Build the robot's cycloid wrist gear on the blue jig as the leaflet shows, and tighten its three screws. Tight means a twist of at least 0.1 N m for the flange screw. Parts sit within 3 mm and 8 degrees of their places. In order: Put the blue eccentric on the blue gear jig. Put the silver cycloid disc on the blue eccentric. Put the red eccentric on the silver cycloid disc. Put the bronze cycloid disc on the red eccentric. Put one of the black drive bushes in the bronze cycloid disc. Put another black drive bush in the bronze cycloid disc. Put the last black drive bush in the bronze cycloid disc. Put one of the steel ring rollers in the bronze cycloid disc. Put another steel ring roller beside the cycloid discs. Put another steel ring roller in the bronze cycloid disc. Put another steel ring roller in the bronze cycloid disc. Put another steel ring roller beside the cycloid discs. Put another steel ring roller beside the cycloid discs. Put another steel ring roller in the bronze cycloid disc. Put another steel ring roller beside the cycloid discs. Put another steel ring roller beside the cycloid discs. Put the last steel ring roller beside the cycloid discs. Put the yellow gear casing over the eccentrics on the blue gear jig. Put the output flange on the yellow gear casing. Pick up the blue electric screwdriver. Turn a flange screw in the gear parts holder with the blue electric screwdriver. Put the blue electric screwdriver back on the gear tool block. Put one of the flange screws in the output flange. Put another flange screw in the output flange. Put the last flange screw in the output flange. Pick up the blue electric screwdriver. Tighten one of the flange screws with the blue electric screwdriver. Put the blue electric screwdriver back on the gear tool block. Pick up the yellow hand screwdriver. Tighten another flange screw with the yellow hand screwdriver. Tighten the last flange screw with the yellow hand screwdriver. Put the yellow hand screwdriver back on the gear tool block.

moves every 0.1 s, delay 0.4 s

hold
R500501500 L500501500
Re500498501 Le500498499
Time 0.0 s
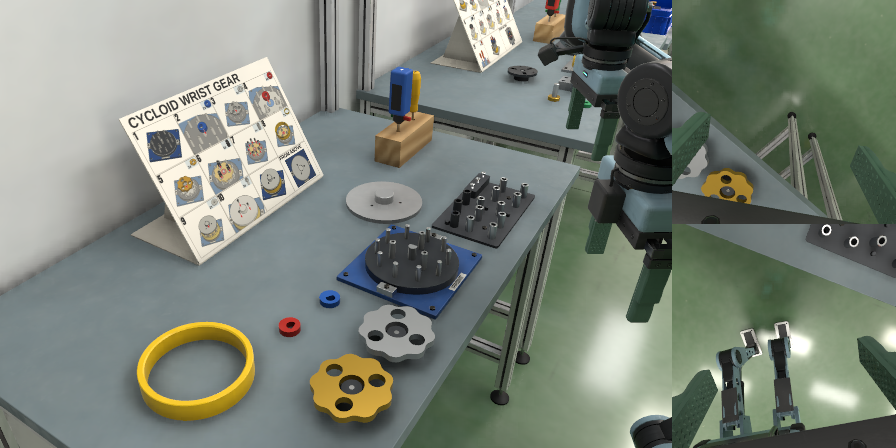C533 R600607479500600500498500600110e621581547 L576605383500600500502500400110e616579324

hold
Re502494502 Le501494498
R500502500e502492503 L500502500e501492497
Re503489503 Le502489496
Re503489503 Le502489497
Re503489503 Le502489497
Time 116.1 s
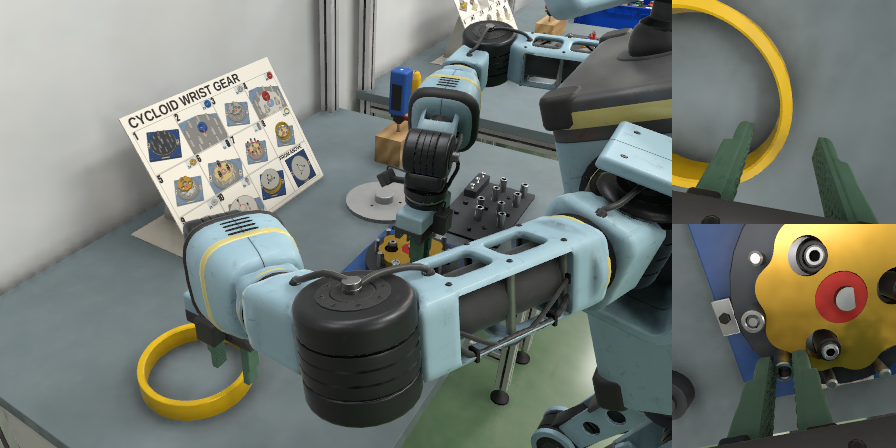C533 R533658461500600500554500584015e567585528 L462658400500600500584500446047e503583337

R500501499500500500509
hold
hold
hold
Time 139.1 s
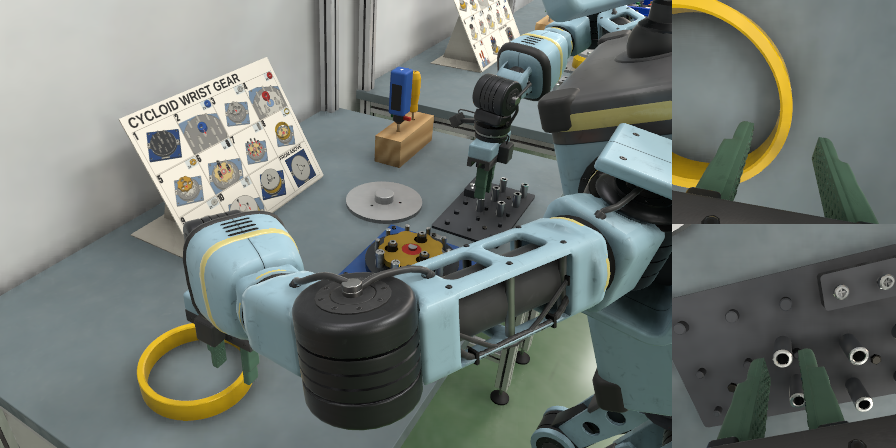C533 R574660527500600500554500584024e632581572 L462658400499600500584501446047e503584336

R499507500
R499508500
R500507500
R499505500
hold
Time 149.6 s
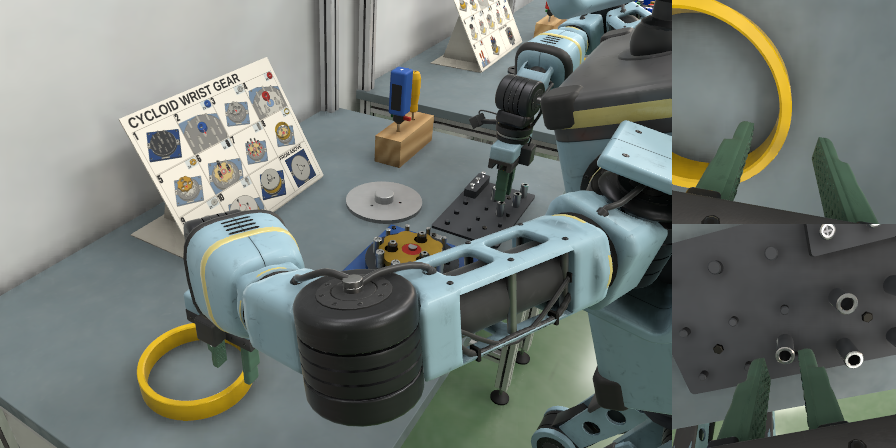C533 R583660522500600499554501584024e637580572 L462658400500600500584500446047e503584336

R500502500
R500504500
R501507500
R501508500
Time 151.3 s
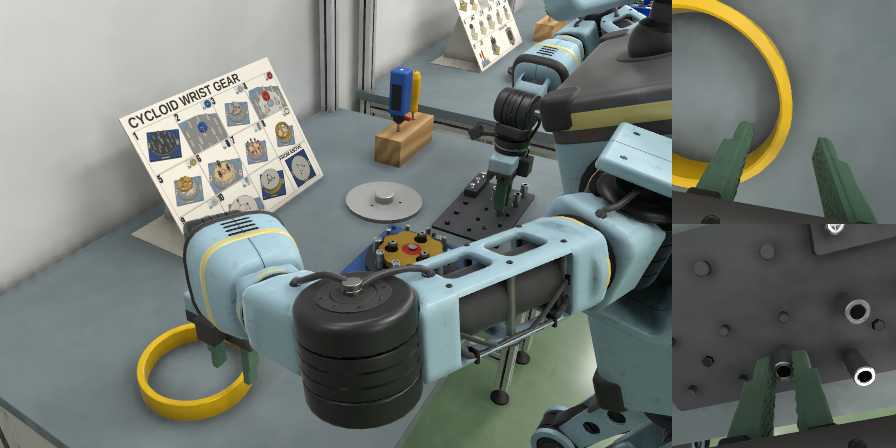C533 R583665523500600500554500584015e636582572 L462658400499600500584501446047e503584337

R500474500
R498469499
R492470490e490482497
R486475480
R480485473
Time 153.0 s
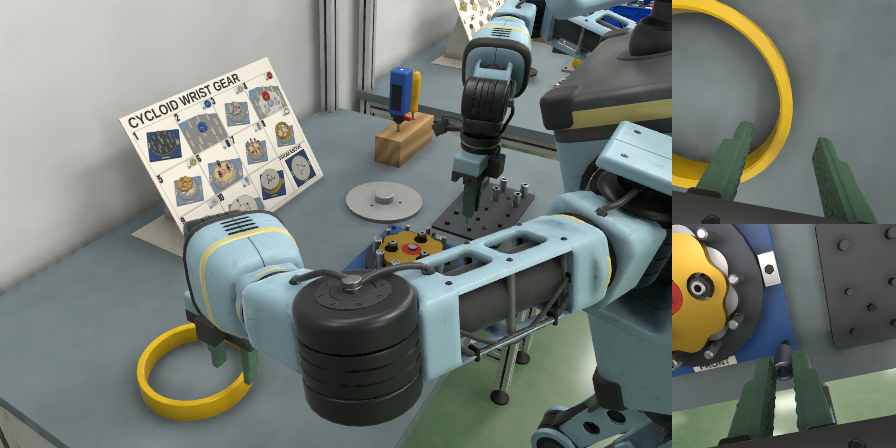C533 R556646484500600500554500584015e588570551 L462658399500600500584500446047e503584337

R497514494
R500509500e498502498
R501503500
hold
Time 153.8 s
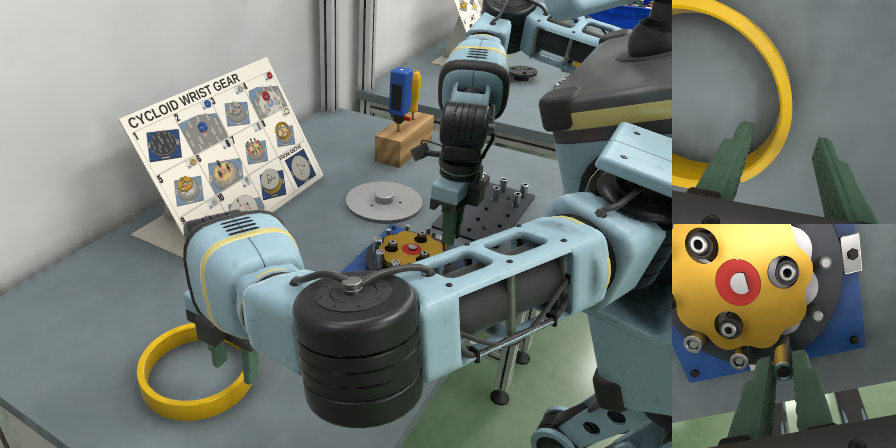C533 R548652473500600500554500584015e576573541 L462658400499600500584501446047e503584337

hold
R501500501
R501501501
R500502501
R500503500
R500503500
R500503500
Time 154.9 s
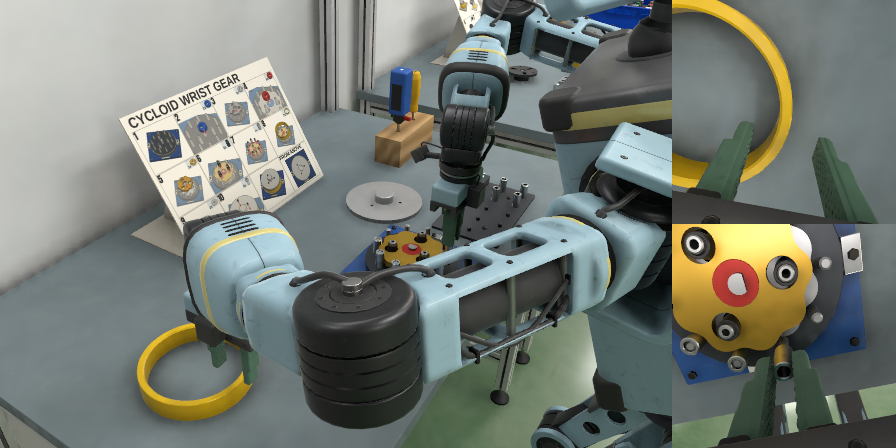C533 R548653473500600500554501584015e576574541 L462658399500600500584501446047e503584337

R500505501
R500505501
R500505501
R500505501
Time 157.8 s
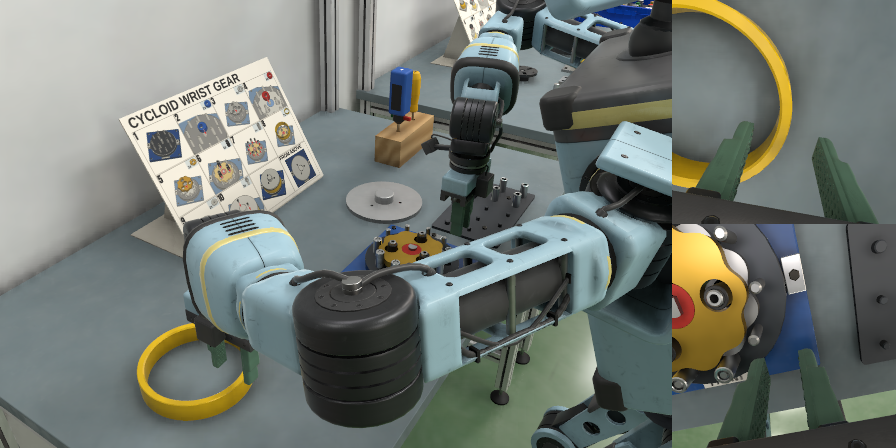C533 R557654489500600500554500584024e590574554 L462657400499600500584501446047e503583337

R524502539
R523501539
R524501540e552502512
R523501541
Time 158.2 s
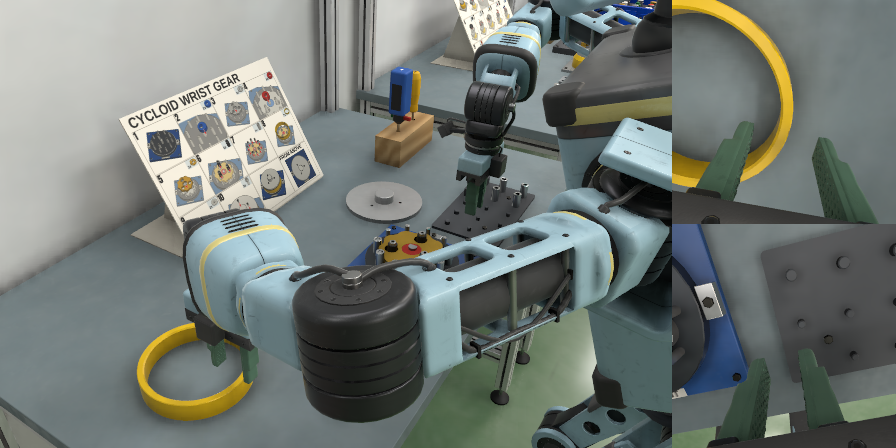C533 R566655507500600500554500584024e610574565 L462658400500600500584500446047e503582337

R522500540
R520503537
R517506532
R512511522
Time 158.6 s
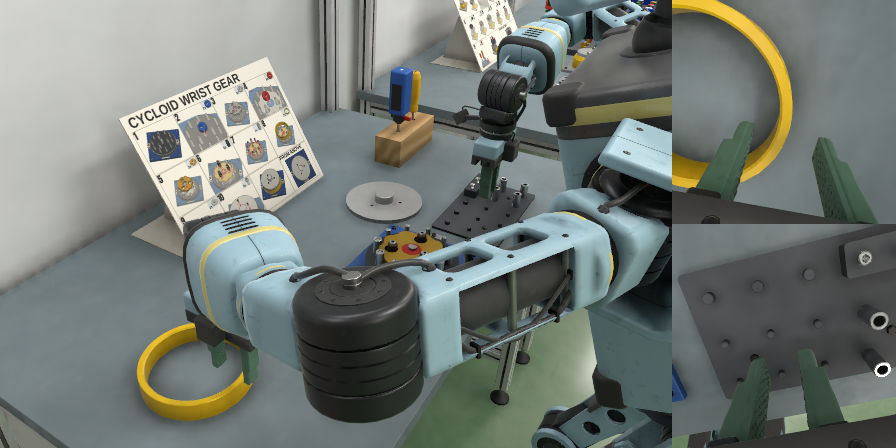C533 R576655524500600500554500584024e633575571 L462658400499600500584501446047e503582337

R505515510
R501513503
hold
R500501500
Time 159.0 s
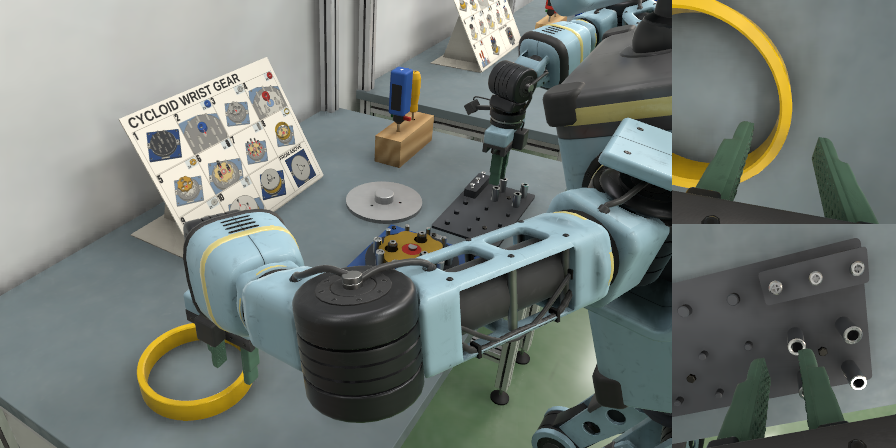C533 R584658538500600500554500584024e649579571 L462658400499600500584501446047e503582337

hold
hold
R499501500
R499503500
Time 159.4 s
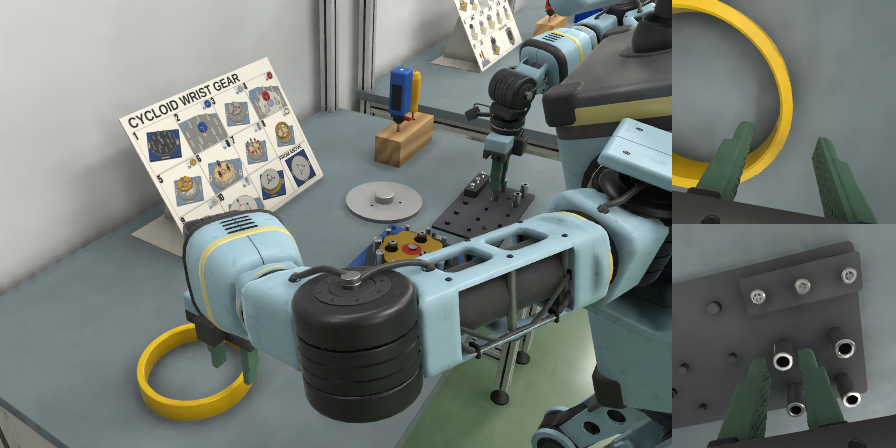C533 R584661538500600500554500584024e649580571 L462658400499600500584501446047e503582337

R500506499
R500508498
R499507499
R499505500e500506501
hold
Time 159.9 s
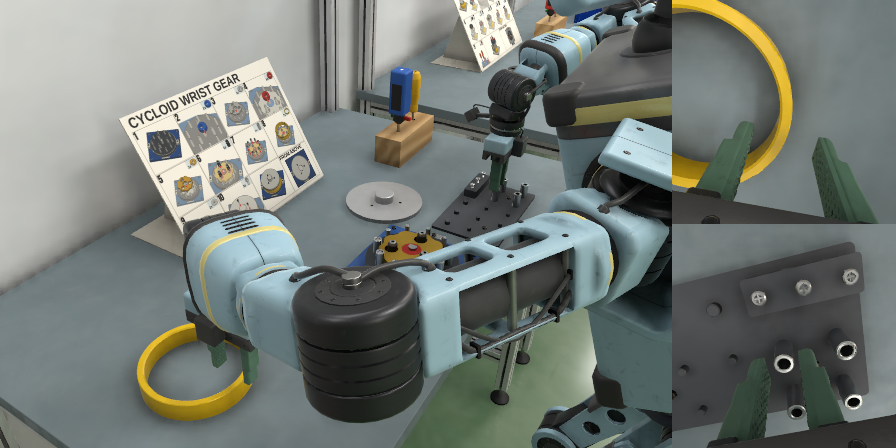C533 R584662538500600500554500584024e648581572 L462658400499600500584501446047e503582337

hold
hold
hold
R500500500500500500476
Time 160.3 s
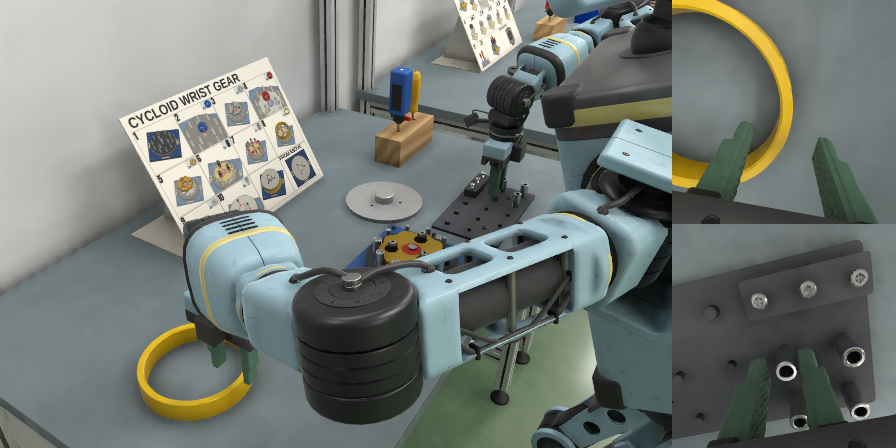C533 R584665538501600500554500584024e647583572 L462658399500600500584500446047e503583337

hold
hold
hold
hold
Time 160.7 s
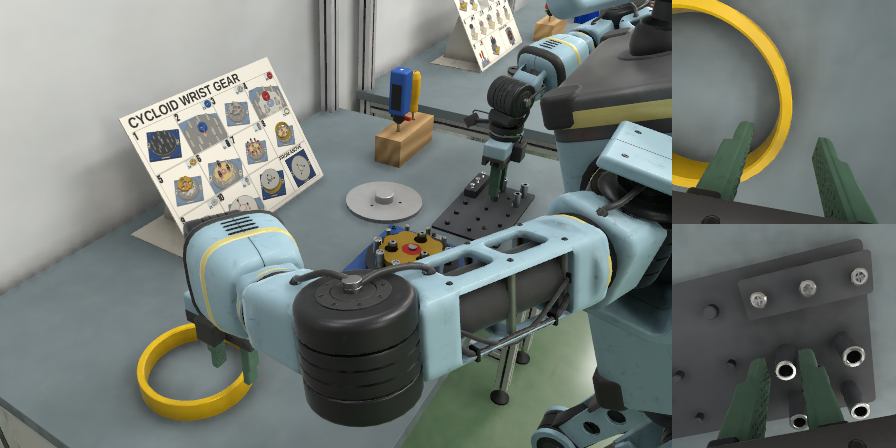C533 R584664538500600500554500584019e648583572 L462658400499600500584501446047e503583337

hold
R500493500
R500484500
R499474500
R497469498
R490470493
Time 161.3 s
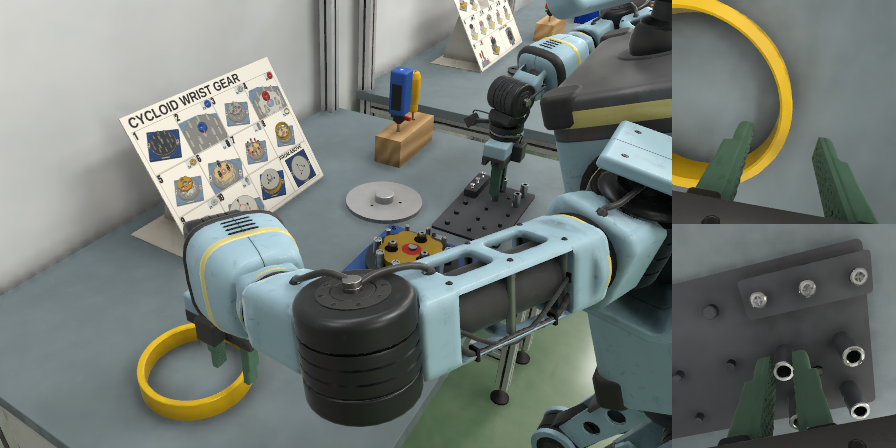C533 R584663538500600500554500584015e648582572 L462658400500600500584500446047e503583337

R482475486
R473486479e461485500
R468495475
R466499474
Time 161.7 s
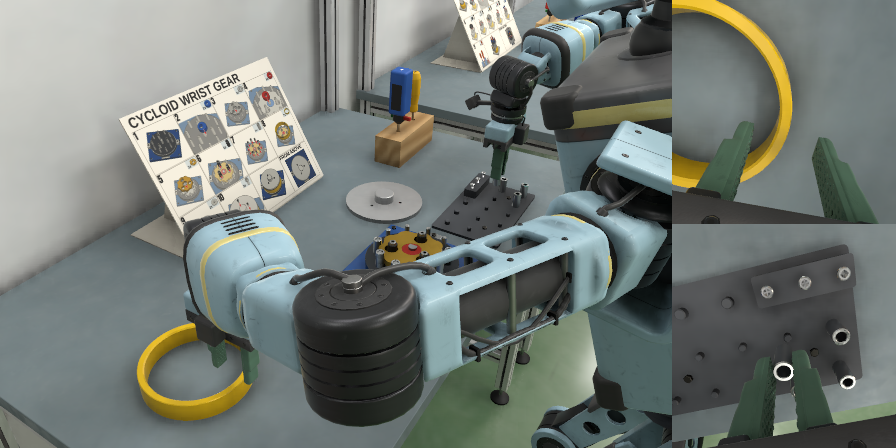C533 R582651537500600500554500584015e648579571 L462658400499600500584501446047e503583337

R466500475
R466499475e455493490
R467499474
R467499474
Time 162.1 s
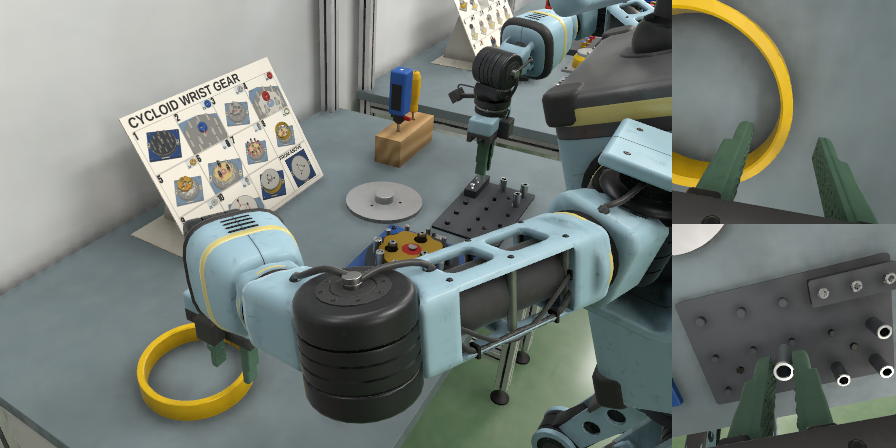C533 R569647527501600500554499584015e629574570 L462658400500600500584500446047e503583337

R467499474
R465498475e461498482
R465500475
R466500474
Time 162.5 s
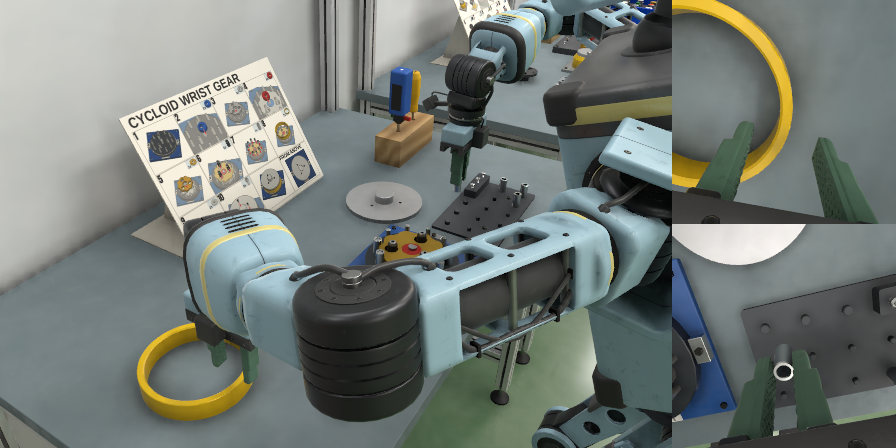C533 R555647515501600500554499584015e610572565 L462658400500600500584500446047e503582337

R466498474
R467500474e468500475
R467500474
R469502477
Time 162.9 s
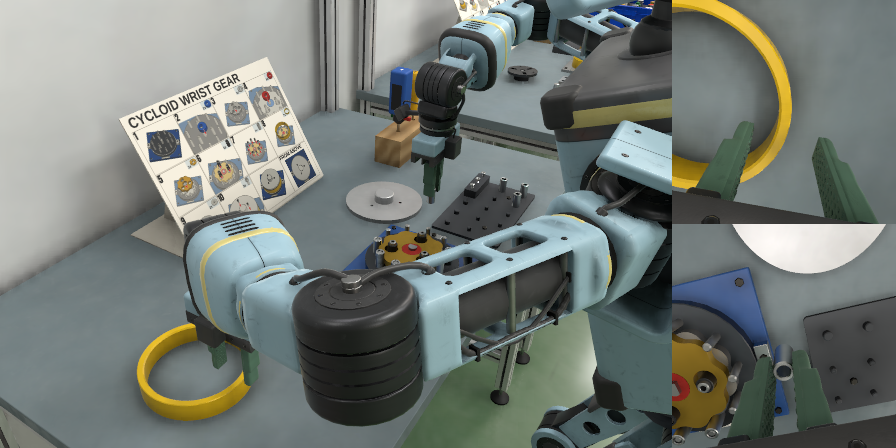C533 R540647504500600500554500584015e593572556 L462658399499600500584501446047e503583337

R473505481
R484511489
R494514496
R499509500
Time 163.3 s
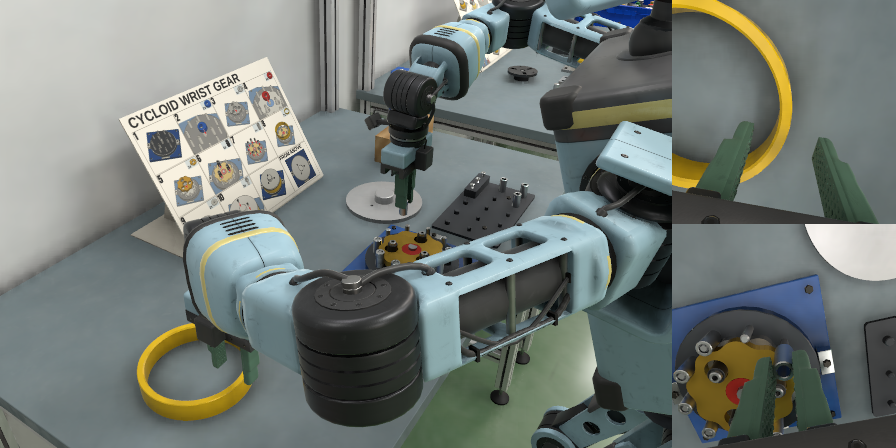C533 R526647493501600500554499584015e580573544 L462658399499600500584501446047e503583337

R501503500
hold
hold
hold
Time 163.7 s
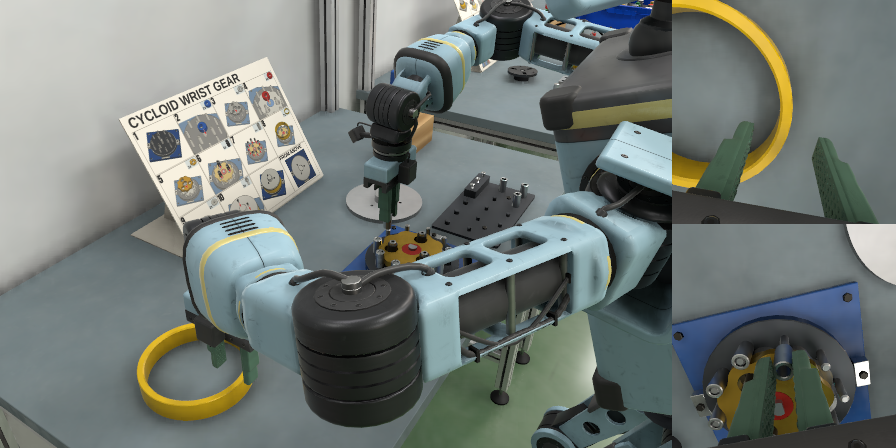C533 R521652490500600500554500584015e576577541 L462658400499600500584500446047e503583337

R500500500
hold
R501501499
R501502499
R500502500
R500502500
R500502500
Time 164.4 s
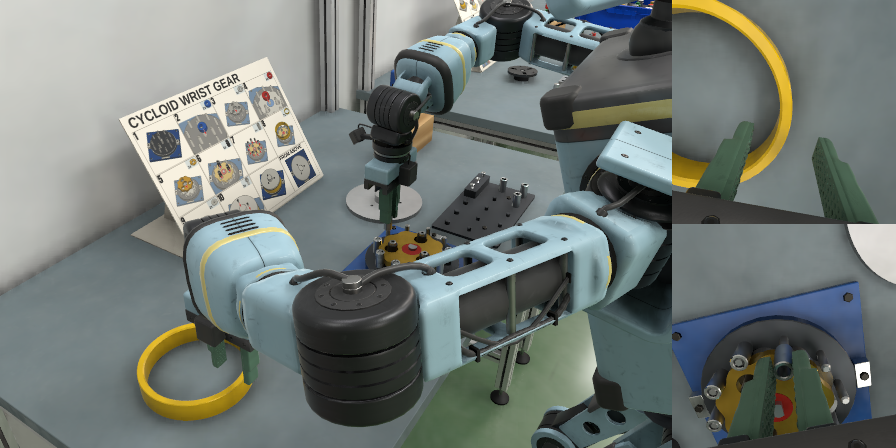C533 R521652490500600500554500584015e576577541 L462658400499600500584501446047e503583337

R500502500
R500503500
R501504500
R501505500
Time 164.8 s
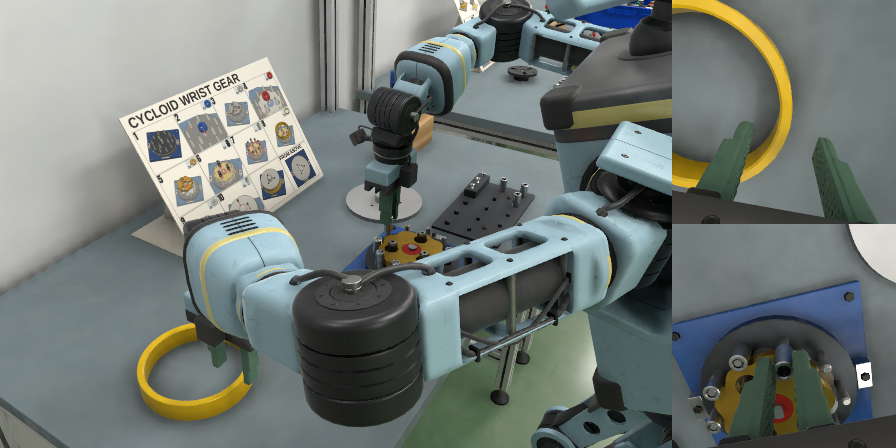C533 R522653490500600500554500584015e576577541 L462658400500600500584500446047e503583337

R500505500
R500505500
R500505500
R500505500
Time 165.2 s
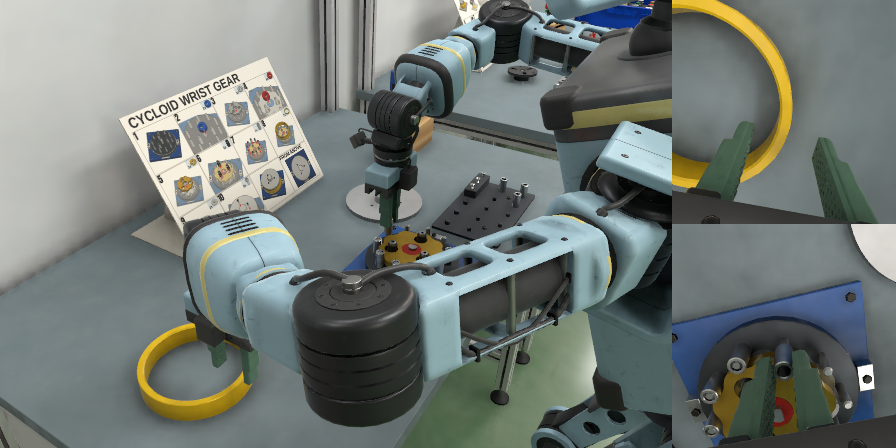C533 R522654490500600500554500584015e576578541 L462658400500600500584500446047e503583337

R501505500
R501504500
R501504501
R501505500
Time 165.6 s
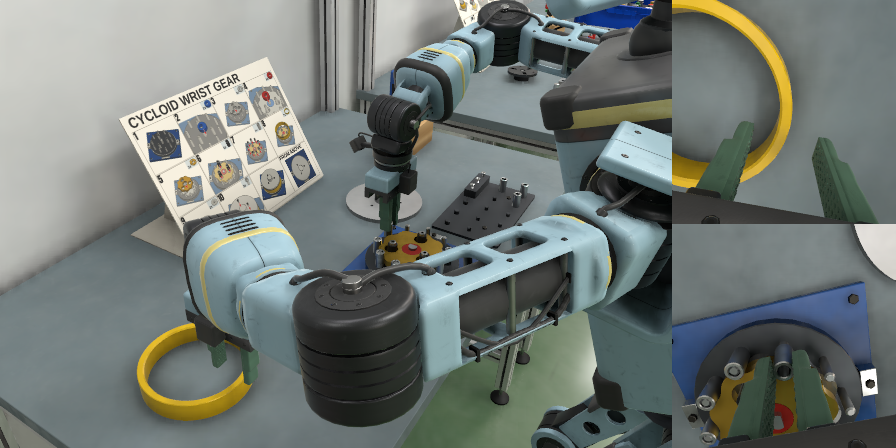C533 R522656490500600500554500584015e575580540 L462658400499600500584501446047e503583337

R501505500
R501504500
hold
hold
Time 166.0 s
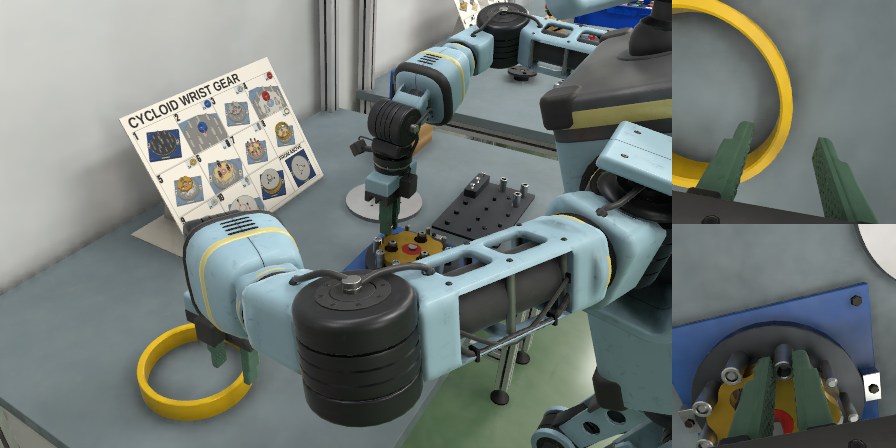C533 R522658490500600500554500584015e575581541 L462658400500600500584500446047e503583337

hold
R501500500500500500515
R501500500500500500509
hold
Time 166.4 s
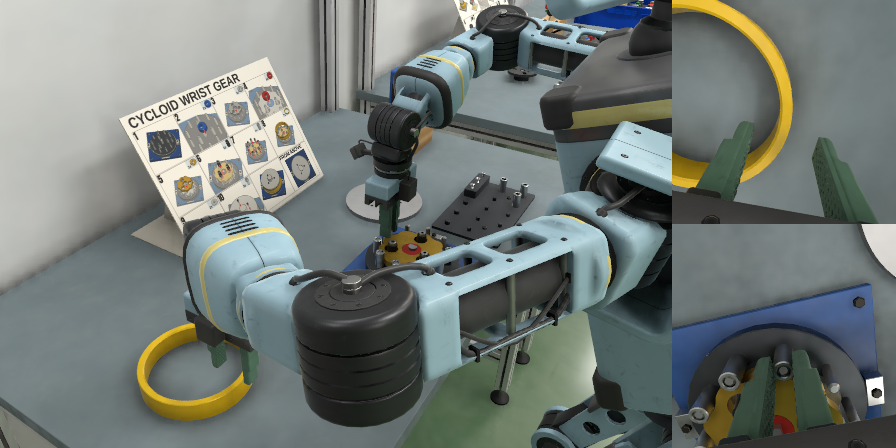C533 R522659490500600500554500584015e575581540 L462658400500600500584500446047e503583337

hold
hold
hold
R500496500
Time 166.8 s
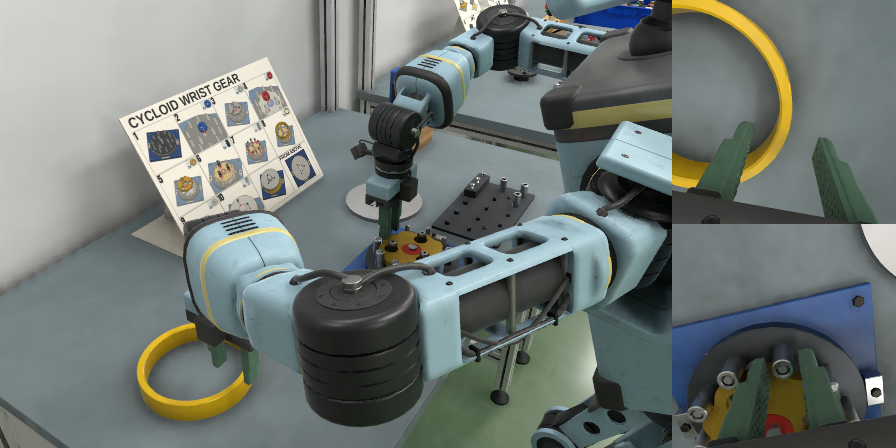C533 R522659490500600500554500584024e575581541 L462658400500600500584500446047e503583337

R500489501
R506485505
R517487511e514487514
R528492517
R535497521
R538500522
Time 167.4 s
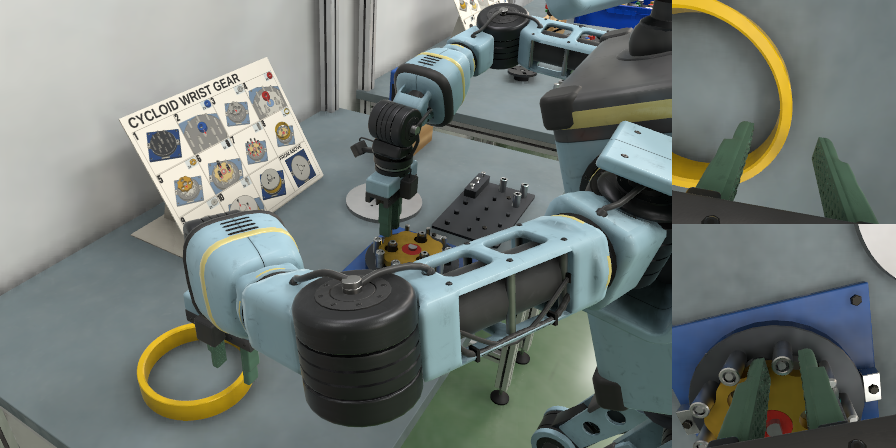C533 R522656490500600500554500584024e577579542 L462658400500600500584500446047e503583337

R539500522
R539500521e534495523
R540501521
R540500522
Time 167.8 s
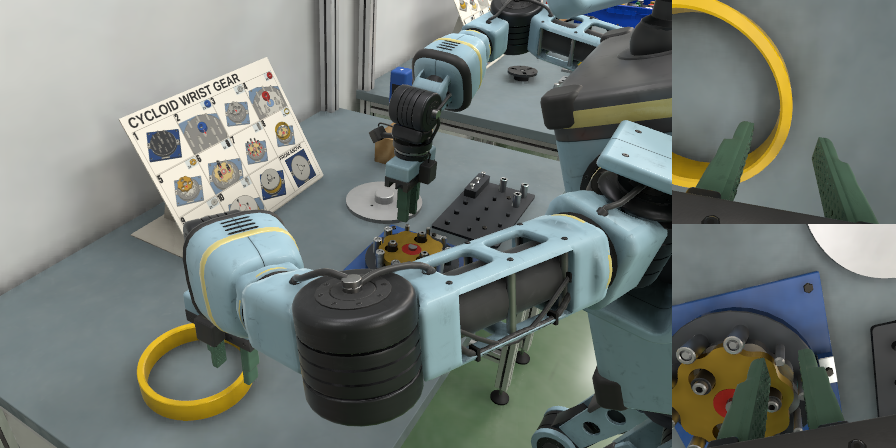C533 R535654498499600500554500584024e588575552 L462658400500600500584500446047e503583337

R541501523
R540499523
R540499523500500499500e546499515
R540500523
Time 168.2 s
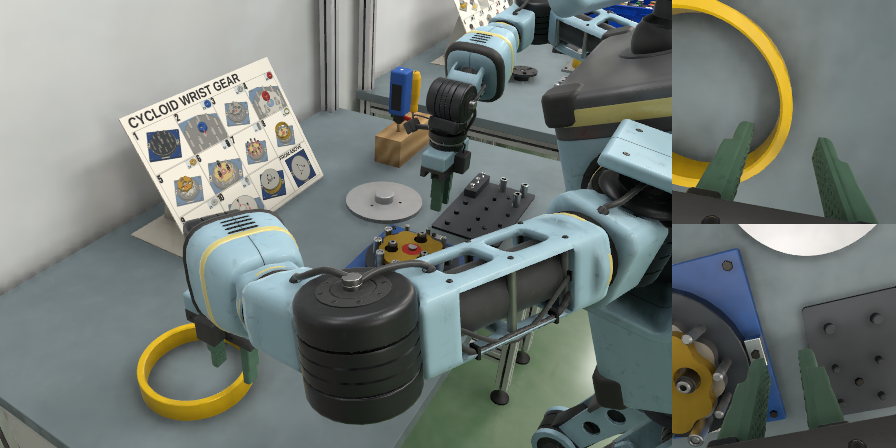C533 R552654507499600500554500584024e604574563 L462658400499600500584501446047e503583337

R538500524
R538500524
R539500523
R537503521
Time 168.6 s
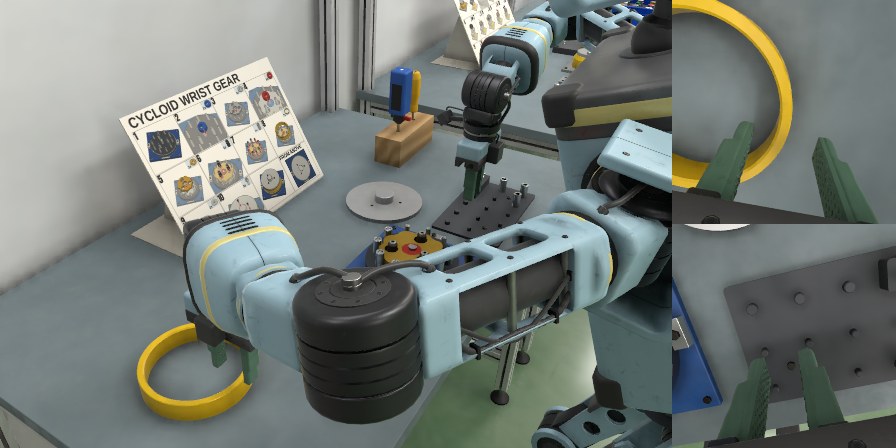C533 R569653518500600500554500584024e625575570 L462658400500600500584500446047e503583337

R533508517
R523513512
R510517505
R502514501
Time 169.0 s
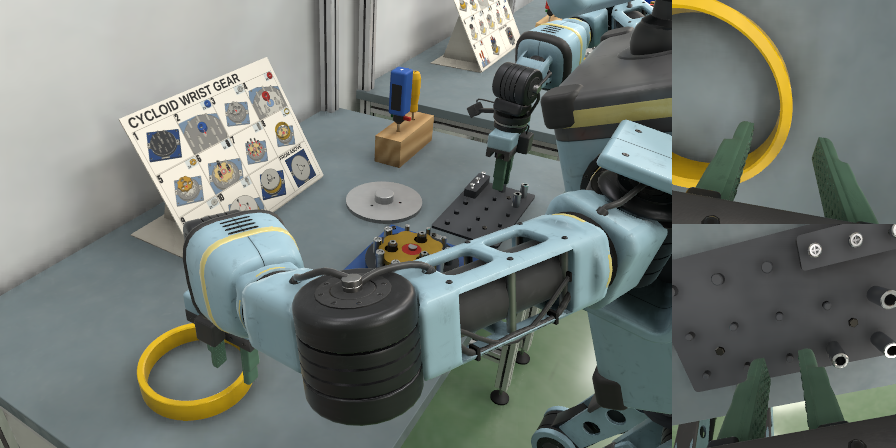C533 R586653528500600500554501584024e649579571 L462658400500600500584501446047e503583337

R499507500
hold
hold
hold
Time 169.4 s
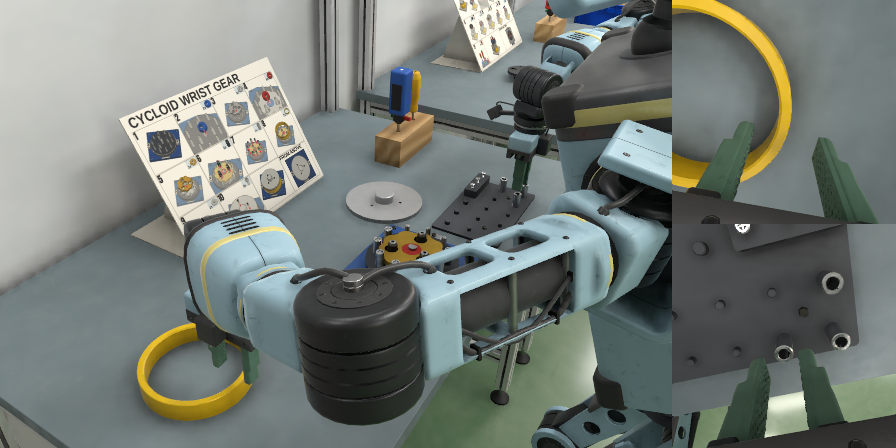C533 R594659532500600500554500584024e657583570 L462658400499600500584501446047e503583337

R500501500
R500504500
R501507500
R501508500
R501506500
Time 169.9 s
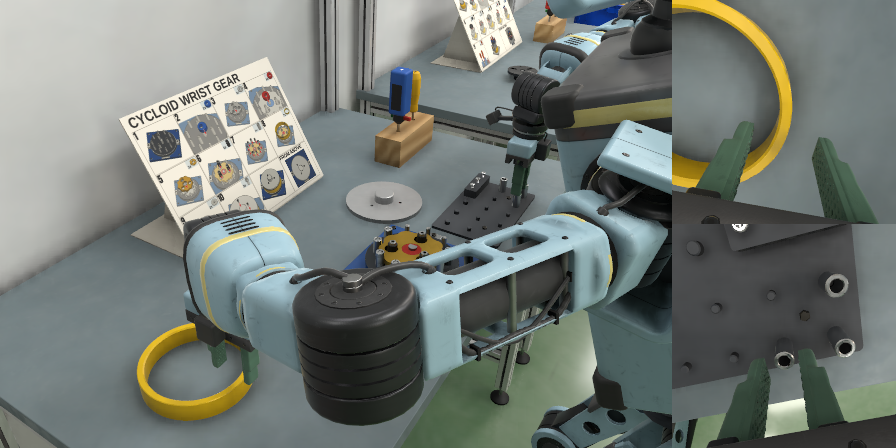C533 R594660532500600500554500584024e657583570 L462658400499600500584501446047e503583337

R500504500
R500502499
hold
R500500500
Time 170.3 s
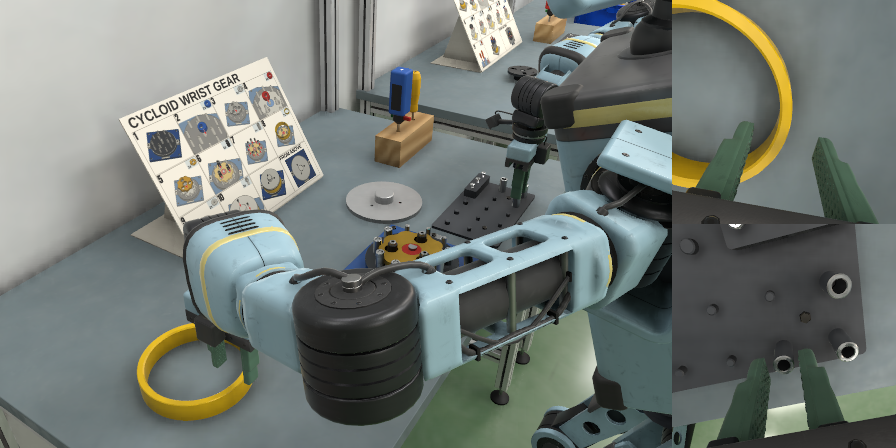C533 R594663532500600500554500584024e656584571 L462658400499600500584501446047e503583337

hold
R500500500500500500476
hold
hold
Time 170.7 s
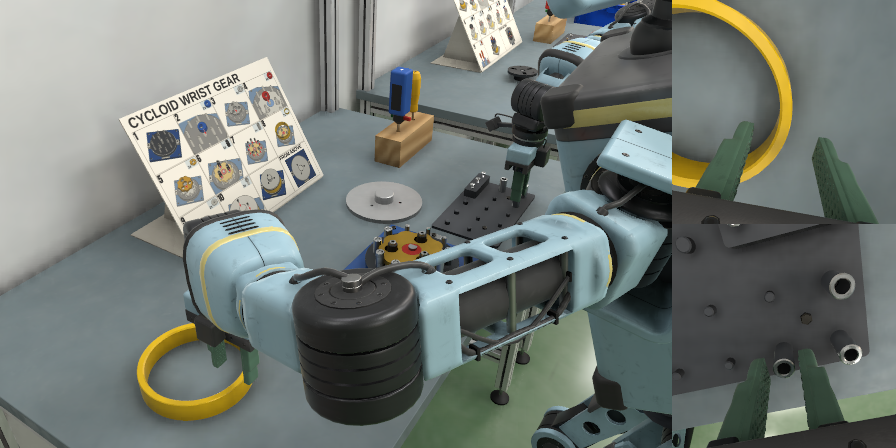C533 R594664532500600500554500584024e656584571 L462658400499600500584501446047e503583337

hold
hold
hold
R499493500
R499485500
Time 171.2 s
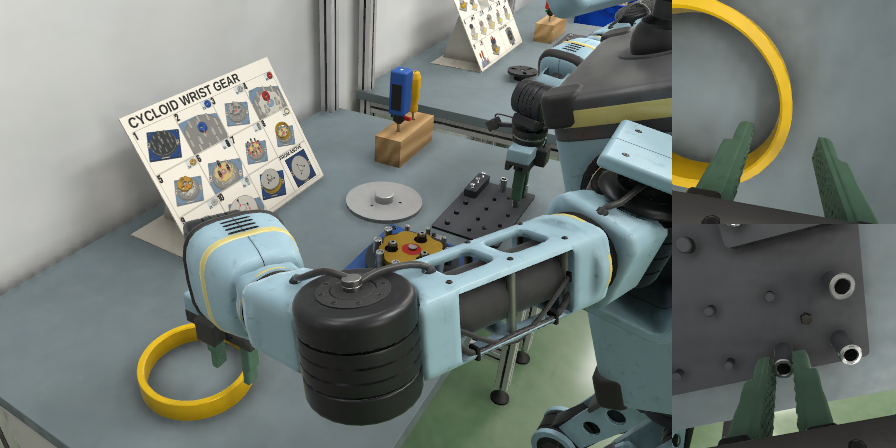C533 R594664532500600500554500584015e656584571 L462658400499600500584501446047e503583337

R500476500
R499471499
R494470492
R486474485e477483504
R478484478
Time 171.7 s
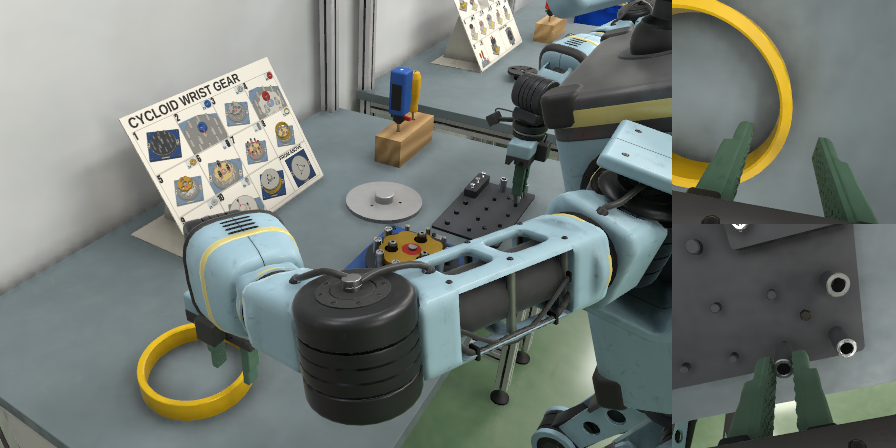C533 R594658532500600500554500584015e658583570 L462658400500600500584500446047e503583337

R473494473
R470498471
R470500470e444489495
R471499469
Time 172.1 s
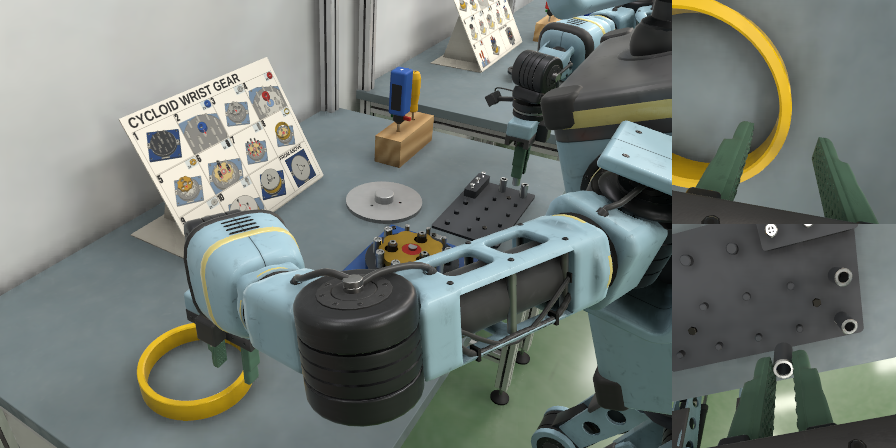C533 R589647526500600500554500584015e649577571 L463658399500600500584500446047e503584337

R471499469
R472500469e451495486
R471498470
R471498471
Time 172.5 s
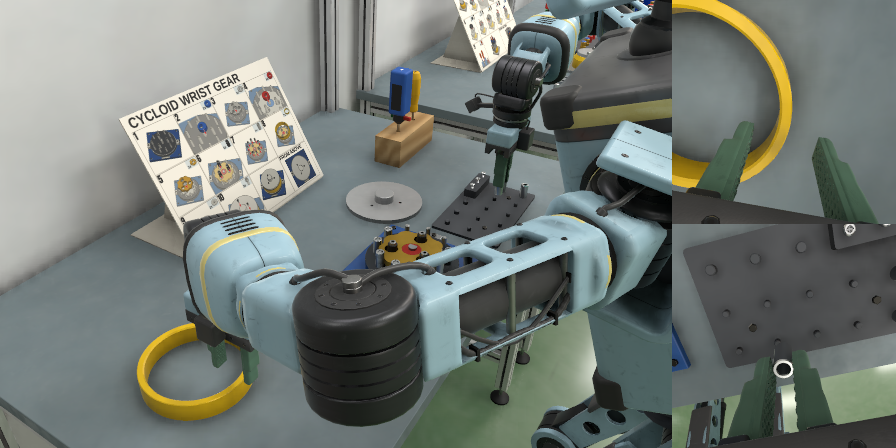C533 R576646513500600500554500584015e624572569 L462657400499600500584501446047e503582337

R472499471
R472500470e462498477
R471500470
R472501473
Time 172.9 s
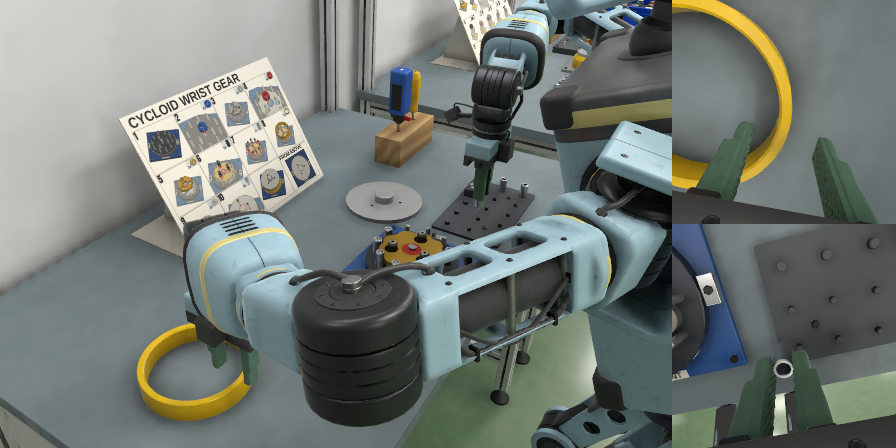C533 R563646500501600500554500584015e603570562 L462658399499600500584501446047e503583337

R477505478
R486509487
R495513496
R499510500
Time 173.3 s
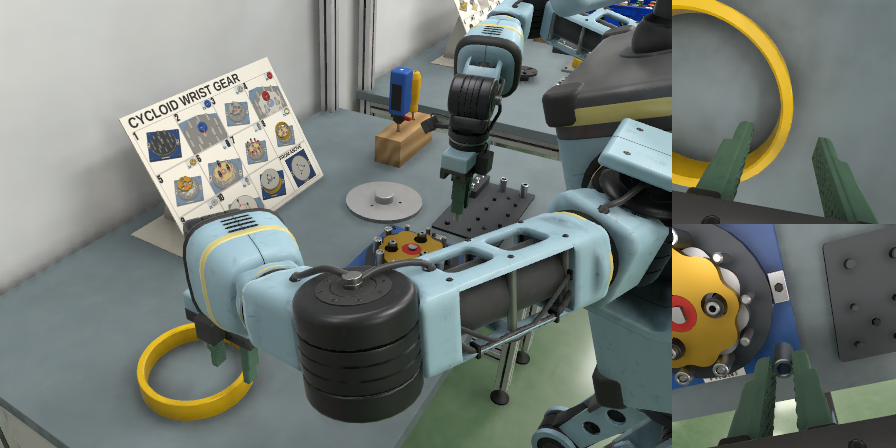C533 R551647487501600500554500584015e588570551 L462658400500600500584500446047e503583337

hold
hold
hold
hold
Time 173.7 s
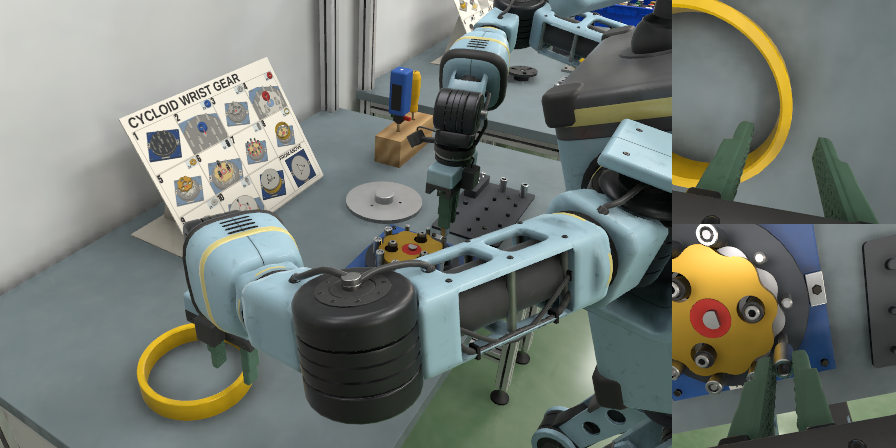C533 R548651483500600500554500584015e583574548 L462658400500600500584500446047e503583337

hold
R500500499
R500501499
R500502499
R500503500
R500503500
R500502500
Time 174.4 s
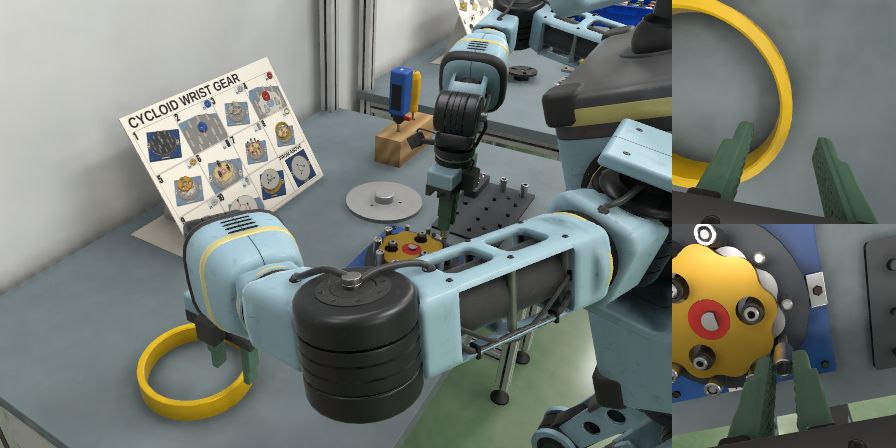C533 R548651483500600500554500584015e583574548 L462658400499600500584501446047e503583337

R500503499
R500504499
R500505500e498499499
R500505500
